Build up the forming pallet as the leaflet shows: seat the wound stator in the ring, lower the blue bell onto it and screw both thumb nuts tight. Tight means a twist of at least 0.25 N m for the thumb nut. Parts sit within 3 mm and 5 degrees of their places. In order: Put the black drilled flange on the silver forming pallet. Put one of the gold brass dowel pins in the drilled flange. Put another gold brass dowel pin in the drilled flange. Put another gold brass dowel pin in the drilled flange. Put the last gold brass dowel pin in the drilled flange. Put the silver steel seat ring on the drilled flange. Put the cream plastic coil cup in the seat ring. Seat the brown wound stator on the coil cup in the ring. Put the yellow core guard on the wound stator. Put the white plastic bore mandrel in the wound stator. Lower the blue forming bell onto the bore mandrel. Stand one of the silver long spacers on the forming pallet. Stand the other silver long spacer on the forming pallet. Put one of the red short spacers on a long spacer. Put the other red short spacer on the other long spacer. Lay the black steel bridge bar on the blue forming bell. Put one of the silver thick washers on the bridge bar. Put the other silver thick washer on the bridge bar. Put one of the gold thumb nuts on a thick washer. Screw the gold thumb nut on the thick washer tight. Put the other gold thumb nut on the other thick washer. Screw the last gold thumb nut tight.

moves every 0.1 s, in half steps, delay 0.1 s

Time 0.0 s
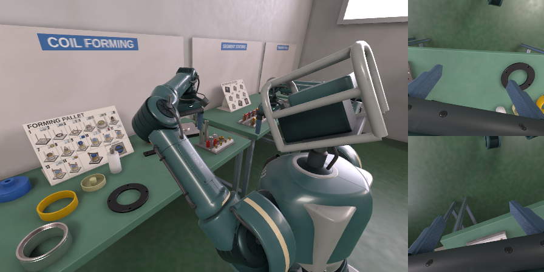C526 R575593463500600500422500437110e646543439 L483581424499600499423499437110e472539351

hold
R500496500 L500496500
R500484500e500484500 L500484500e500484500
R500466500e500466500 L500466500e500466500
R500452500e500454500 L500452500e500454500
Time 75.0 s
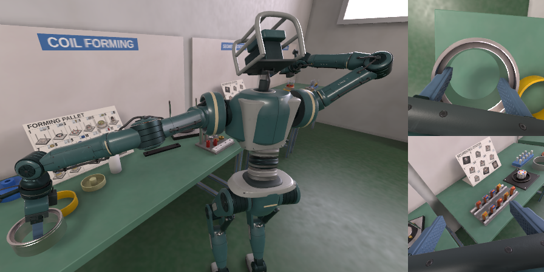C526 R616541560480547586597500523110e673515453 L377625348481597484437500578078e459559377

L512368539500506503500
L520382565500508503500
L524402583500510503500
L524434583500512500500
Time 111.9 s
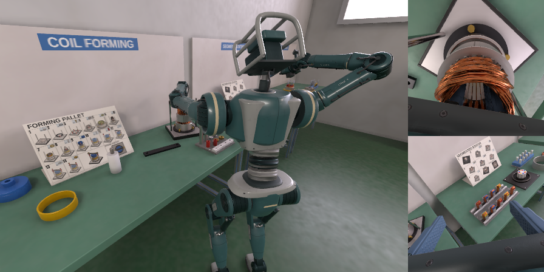C526 R616541560480547586597500523110e673516453 L463619581501600499565500576028e463568507

L502508499501500502540
L502508499501500502540
L502508499501500502540
L504508499502500503540
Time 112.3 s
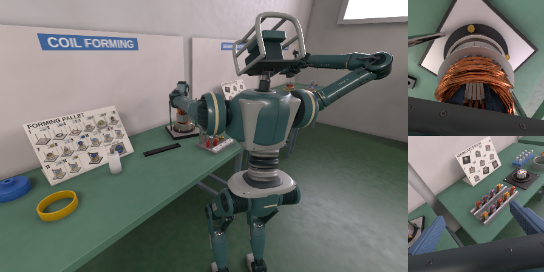C526 R616541560480547586597500523110e673516453 L463619581501600499565500576028e463568507

L504508499502500503540
L503508500501500502540
L502508499501500502540
L502508499501500502540
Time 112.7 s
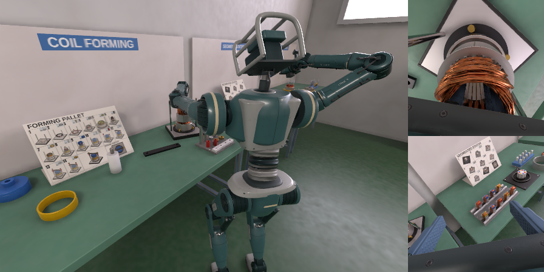C526 R616541560480547586597500523110e673516453 L463619581501600499565501576028e463568507

L502508499502500503540
L503502500502500503540
L501492502502500503540
L498484501501500502540
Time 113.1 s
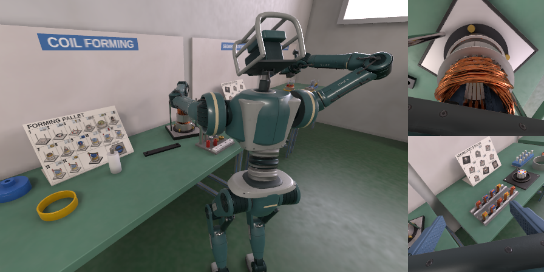C526 R616541560480547586597500523110e673516453 L463619581501600499565501576028e463568507

L499482498501494502540
L500482497502492503540
L502482496502500503540
L505482496502510503540
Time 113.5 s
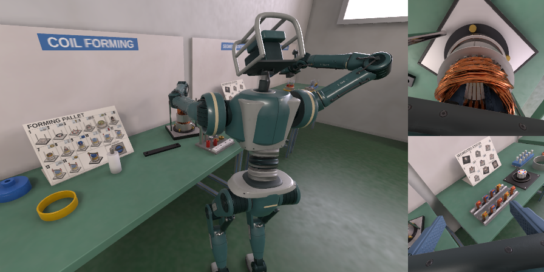C526 R616541560480547586597500523110e673516453 L463619581501600499563501578028e463568507

L505482496501512502540
L504482499501508502540
L504482502501500502540
L502482503501492502540
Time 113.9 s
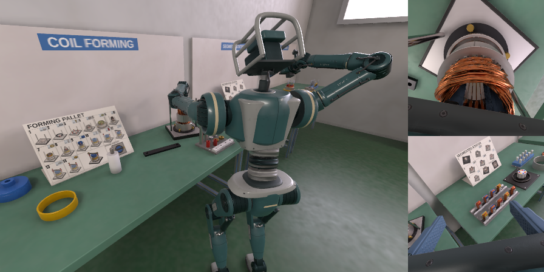C526 R616541560480547586597500523110e673516453 L463619581500600499568501574028e462568506

L501482504501488502540
L498482504503490500540
L497482502503500500540
L498482501503506500540
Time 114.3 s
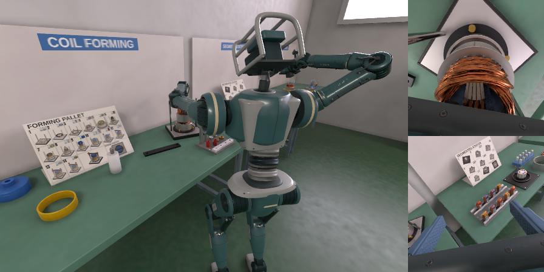C526 R616541560480547586597500523110e673516453 L463619582500600499563501578028e463568507

L503482498501506502540
L505482496501502502540
L505482496501500502540
L505488496501500502540
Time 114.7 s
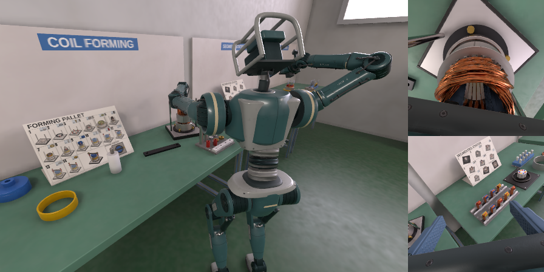C526 R616541561480547586597500523110e673516453 L462620582500600499565501576028e463568507

L503492498502500499540
L503490498502500499540
L503484498502500499540
L503480498500500500540
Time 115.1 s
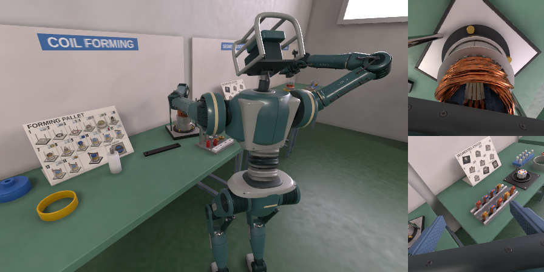C526 R616541561480547586597500523110e673516453 L462623581499600500566501576028e462570506

L503476498500500500540
L503474498500500500540
L503474498502500499540
L503474498502500499540
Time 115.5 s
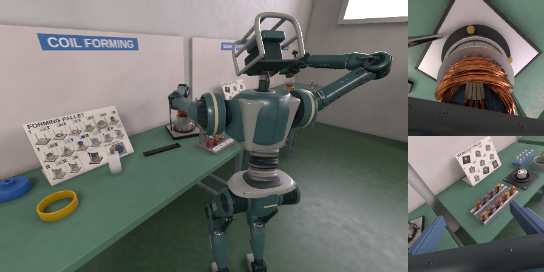C526 R616541561480547586597500523110e673516453 L462623581499600499566501576028e462570506

L503474498502500499540
L503474498500500500540
L504474499500500500540
L504474499500500500540
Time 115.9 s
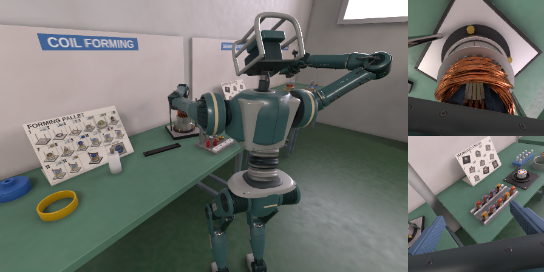C526 R616541561480547586597500523110e673516453 L462623581499600499566501576028e462570506

L503474498502500499540
L503474498502500499540
L503474498502500499540
L503474498500500500540
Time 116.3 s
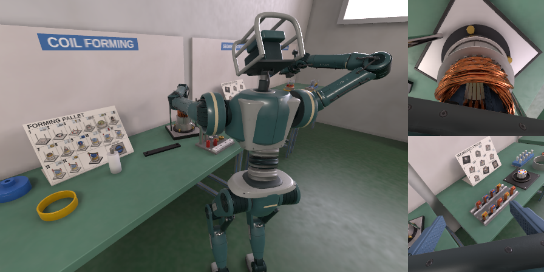C526 R616541561480547586597500523110e673516453 L462623581500600500566501576028e462570506

L503474498500500500540
L503474498500500500540
L503478498502500499540
L503484498502500499540
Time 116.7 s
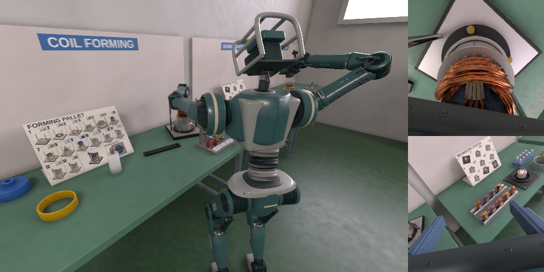C526 R616541561480547586597500523110e673516453 L462623581499600499566501576028e462570506

L503490498500500500540
L504492499500500500540
L503496498499500498540
L503500498499500498540
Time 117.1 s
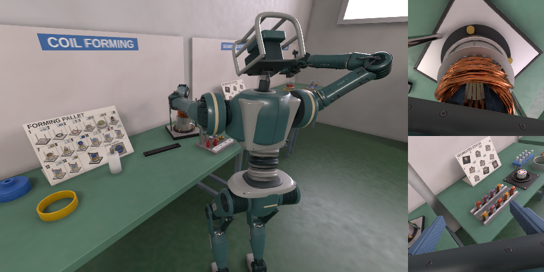C526 R616541560480547586597500523110e673516453 L463624581499600500566501576028e462570506

L503502498499500498540
L503502498499500498540
L503502498499500498540
L503502498499500498540
L503502498499500498540
L503502498499500498540
L503502498499500498540
L503502498499500498540
L503502498499500498540
L503502498499500498540
L503502498499500498540
L503502498499500498486
hold
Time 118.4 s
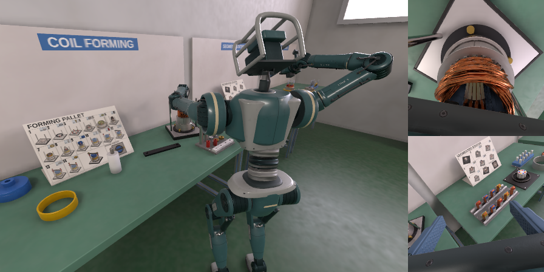C526 R616541560480547586597500523110e673516453 L463624581499600500566501576028e463570506

hold
hold
hold
L499494498
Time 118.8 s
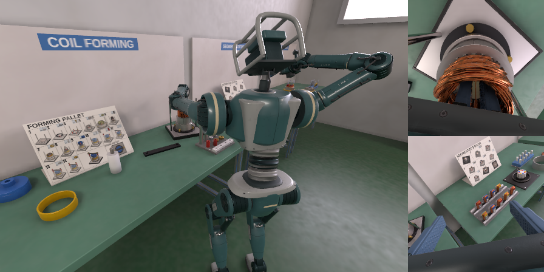C526 R617541560480547586597500523110e673516453 L463624581500600499566500575014e463570506

L497476500
L498454501
L498438501
L500430500
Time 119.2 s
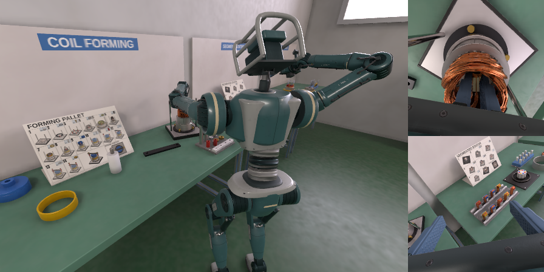C526 R617541560480547586597500523110e673516453 L463618581500600499566501576014e463568507

L500430500
L502438499
L502448496501500502500
L504456489504504505500
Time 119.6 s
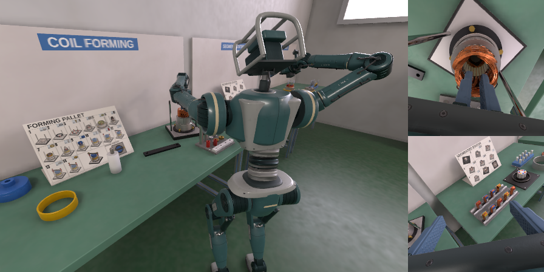C526 R617541560480547586597500523110e673516453 L463604581500600499565501576014e464561507

L507456482509506508500
L508456474511510511500
L506460468513510513500
L498458458517512515500
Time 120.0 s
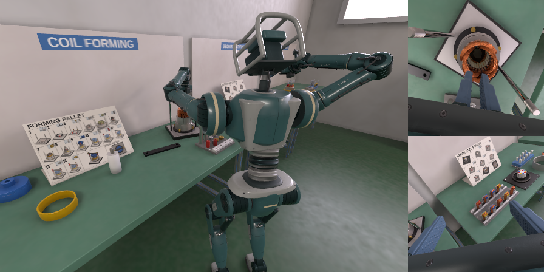C526 R617541560480547586597500523110e673516453 L464594577493600507570500572014e457558502

L491448446522516518500
L486444443523518517500
L485450451519516515500
L487458460515514513500
